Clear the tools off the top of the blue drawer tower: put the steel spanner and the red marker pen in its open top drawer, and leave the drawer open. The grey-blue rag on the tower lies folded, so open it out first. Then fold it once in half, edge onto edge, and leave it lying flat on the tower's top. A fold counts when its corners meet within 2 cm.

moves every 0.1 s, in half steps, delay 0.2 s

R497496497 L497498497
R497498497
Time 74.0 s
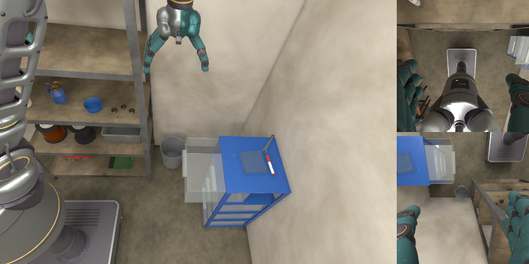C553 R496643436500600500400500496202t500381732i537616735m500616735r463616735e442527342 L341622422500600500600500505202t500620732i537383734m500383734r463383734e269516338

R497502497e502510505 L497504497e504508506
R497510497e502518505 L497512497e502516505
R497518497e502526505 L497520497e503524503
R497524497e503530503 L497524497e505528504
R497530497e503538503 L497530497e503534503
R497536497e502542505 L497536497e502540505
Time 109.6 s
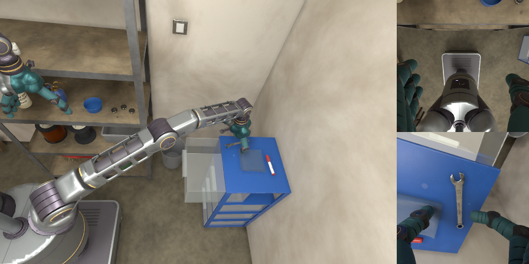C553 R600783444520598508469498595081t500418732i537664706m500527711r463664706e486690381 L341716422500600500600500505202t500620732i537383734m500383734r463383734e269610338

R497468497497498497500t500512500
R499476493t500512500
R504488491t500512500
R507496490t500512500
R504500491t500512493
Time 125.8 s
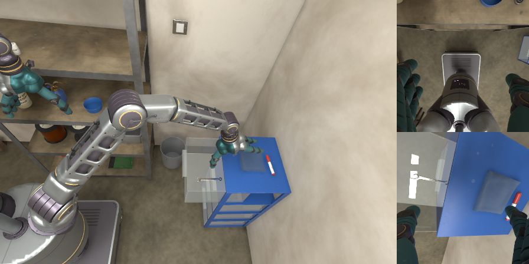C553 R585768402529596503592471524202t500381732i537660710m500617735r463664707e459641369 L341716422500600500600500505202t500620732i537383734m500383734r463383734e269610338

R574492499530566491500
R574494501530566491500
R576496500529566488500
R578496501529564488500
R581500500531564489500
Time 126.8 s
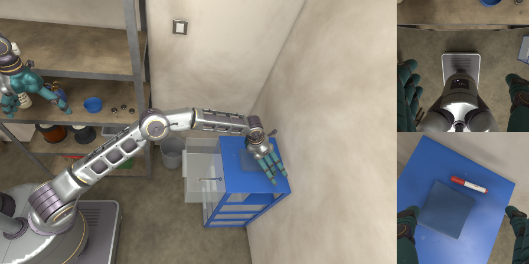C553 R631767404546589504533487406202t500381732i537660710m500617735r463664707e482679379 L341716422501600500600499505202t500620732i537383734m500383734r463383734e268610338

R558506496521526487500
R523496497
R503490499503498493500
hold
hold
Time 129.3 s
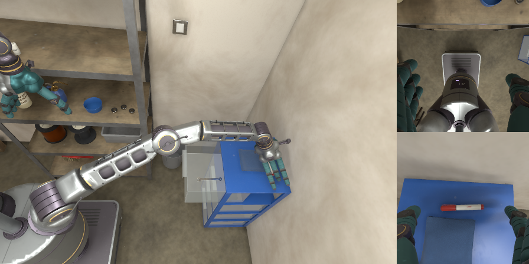C553 R645772404553585506511500401201t500384732i537659711m500613735r463664707e490692375 L341716422500600500600500505202t500620732i537383734m500383734r463383734e269610338

R504518500501498498500t500507500m500489500
R503520499500496500500t500506500m500490500
R503522499t500506500m500495500
R503522497t500507500m500497500
R502524496t500498500i500505495m500496500r500499500
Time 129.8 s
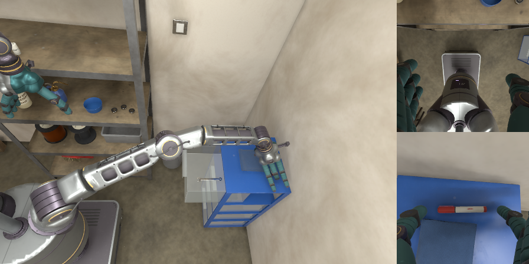C553 R647780404552585507513499401167t500399732i537658712m500594735r463664707e493700373 L341716422500600500600500505202t500620732i537383734m500383734r463383734e269610338

R501520498t500497500i500506495m500499500r500500499
R500508500t500502500r500501499
Rt500503500i500505495m500496501r500501500
R494496498t500507500i500499501m500490501r500494505
Rt500509501i500492506m500485501r500490508
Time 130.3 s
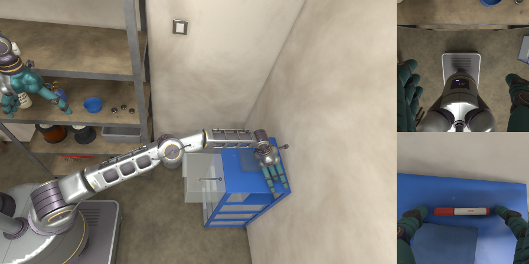C553 R648785404552585507513500401163t500401733i537661709m500593735r463664706e494703372 L341716422500600500600500505202t500620732i537383734m500383734r463383734e269610338

Rt500509501i500490508r500486511
Ri500489508m500492500r500491506
R497498497t500507500i500490507m500493500r500495503
Rt500507499i500489507m500493499r500497502
R496496498500500500500t500508499i500489507m500492499r500498501
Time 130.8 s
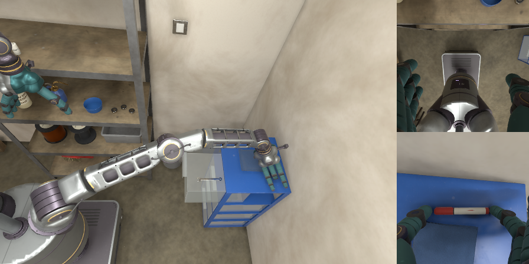C553 R648784404552585506513499401139t500410733i537649719m500578736r463645722e494703373 L341716422500600500600500505202t500620732i537383734m500383734r463383734e269610338

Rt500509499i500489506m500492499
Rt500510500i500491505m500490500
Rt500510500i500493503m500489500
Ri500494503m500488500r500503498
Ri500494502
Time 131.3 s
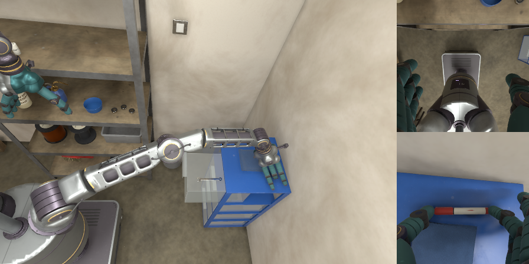C553 R648784404552585505514497401130t500416732i537633728m500574735r463639726e494703373 L341716422500600500600500505202t500620732i537383734m500383734r463383734e269610338

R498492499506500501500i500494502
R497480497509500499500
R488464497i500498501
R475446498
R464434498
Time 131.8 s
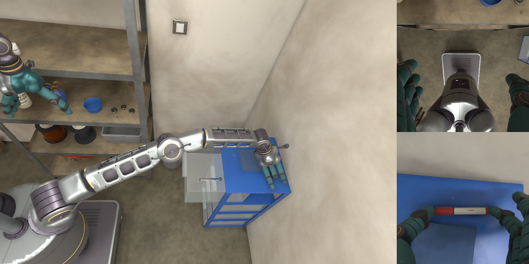C553 R648782404552585507514500401129t500417732i537624732m500574735r463639726e494702372 L341716422500600500600500505202t500620732i537383734m500383734r463383734e269610338

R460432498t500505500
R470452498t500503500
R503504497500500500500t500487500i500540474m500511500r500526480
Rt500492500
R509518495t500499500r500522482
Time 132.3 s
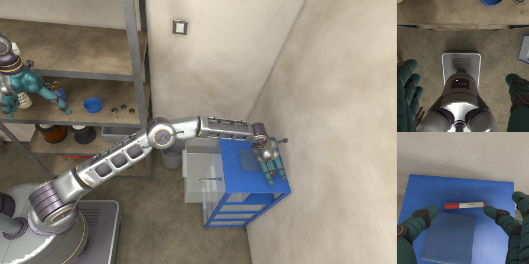C553 R641769404553584509514502401109t500425732i537625732m500563735r463638727e485683377 L341716422500600500600500505202t500620732i537383734m500383734r463383734e269610339

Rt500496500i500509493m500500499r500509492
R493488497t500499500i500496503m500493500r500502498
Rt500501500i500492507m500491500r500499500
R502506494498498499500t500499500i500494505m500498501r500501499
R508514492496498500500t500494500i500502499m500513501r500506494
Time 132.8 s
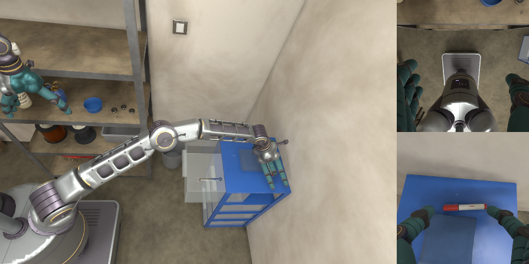C553 R642772404553584509514502401124t500417733i537660710m500569735r463658712e487686377 L341715422500600500600500505202t500620732i537383734m500383734r463383734e269610338

R508518491494498499500t500490500i500507494m500523500r500507494
R508518492494496499500t500491499m500521499
R506518492t500494499r500507494
R505520493498498499500
R503522497r500506494
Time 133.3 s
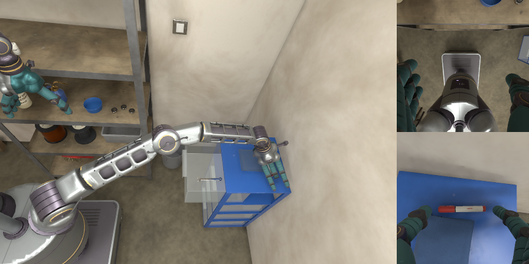C553 R645777403553585506517497401151t500409732i537663707m500588735r463656714e489692376 L341716422500600500600500505202t500620732i537383734m500383734r463383734e269610338

R501522498r500506494
R500518489r500506494
R500508478r500504496
R503498468
R502496464
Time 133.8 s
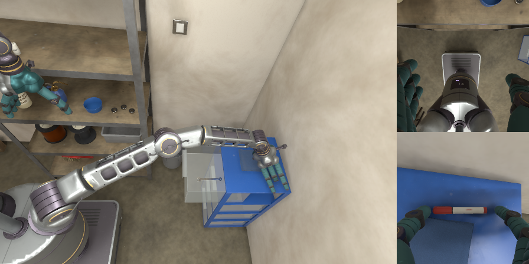C553 R646784401553585506517496402155t500407732i537664707m500590735r463658712e491696375 L341716422500600500600500505202t500620732i537383734m500383734r463383734e269610338

R504496465r500504496
R503496467r500508493
R503496467r500509492
R502496464
R502496464t500500501
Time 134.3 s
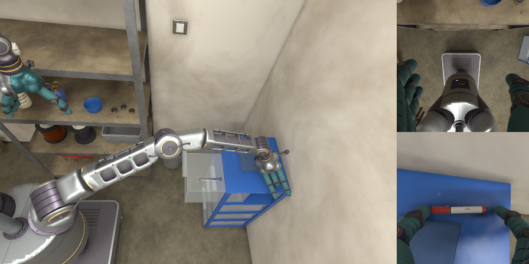C553 R648784393553585507517497402156t500406732i537664707m500590735r463657713e492694372 L341716422500600500600500505202t500620732i537383734m500383734r463383734e269610338

R502496464r500506494
R504496465
R504496465
R504496465t500502500r500506494
R504496465
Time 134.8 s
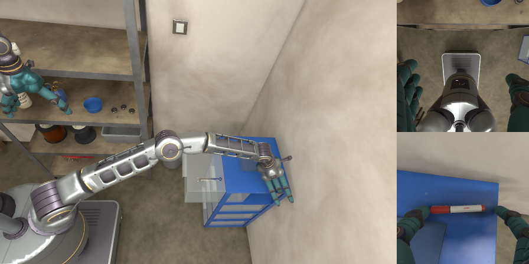C553 R649784384553585507517497402157t500405732i537664707m500590735r463660710e493691368 L341716422500600500600500505202t500620732i537383734m500383734r463383734e269610338

R504496465t500503500
R503496467
R501496477
R498496490
hold
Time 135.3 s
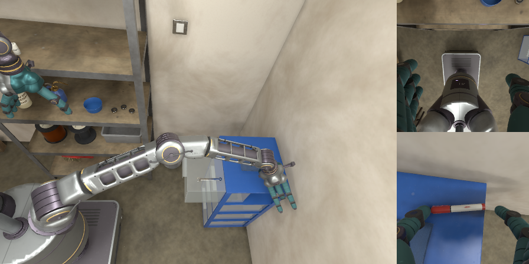C553 R651784375553585507517497402155t500407732i537664707m500590734r463660710e495690364 L341716422500600500600500505202t500620732i537383734m500383734r463383734e269610338

hold
R500500500502498501500t500502500m500498500r500504496
R502502501506496501500t500501500i500499501m500497500r500504497
R504504500508494501500t500504501i500492507m500492501r500499500
R504504500506494501500t500504501i500490508m500492501r500494504
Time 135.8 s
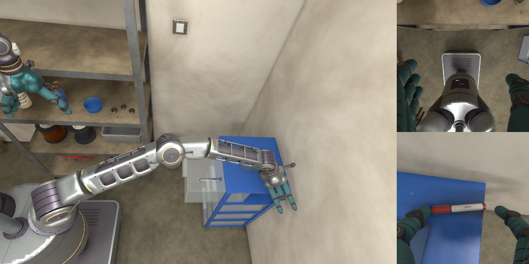C553 R651784375552585508518498402153t500408732i537664707m500590734r463660711e495690363 L341716422500600500600500505202t500620732i537383734m500383734r463383734e269610339

R504502502508494501500t500505501i500490508m500493501r500490508
R504504502508494501500t500501499i500507494m500500499r500506495
R501502503t500505499m500496499
R498498504t500509499i500509493r500509492
R495496507t500511500m500495500
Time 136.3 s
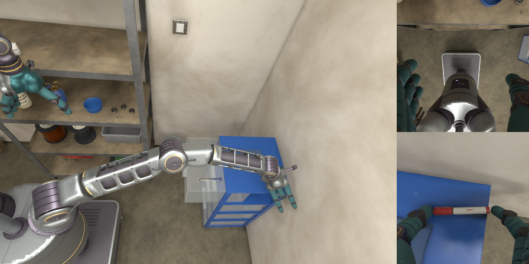C553 R652786377550585517524506403141t500412732i537661709m500582735r463660710e498693356 L341716422500600500600500505202t500620732i537383734m500383734r463383734e269610339

R496494505m500495500
Rt500499500i500499501r500499501
Rt500500501i500494505m500491500r500493506
Ri500489509r500490508
Rt500504500i500490509m500490500r500490508
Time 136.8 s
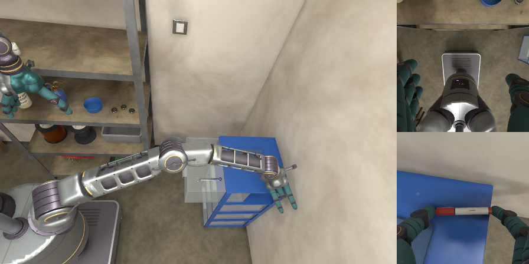C553 R652786378550585517523506403133t500418732i537664707m500579734r463663707e498693357 L341716422500600500600500505202t500620732i537383734m500383734r463383734e269610339

Rt500506500i500490508r500490508
Ri500490507r500490507
Rt500505500i500491506r500489507
Ri500492505r500489507
Rt500504500i500491505r500489506
